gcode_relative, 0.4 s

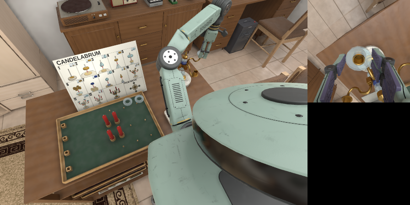R 707 -315 195, 0 4 -100, -89 46 2, 54. Base. Camera 112 205 763, 52 -19 -83, -33 -94 2

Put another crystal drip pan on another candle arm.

G91 G1 X-0.2 Y-0.1 Z-6.8 A0.0 B0.0 C0.0 S69.2
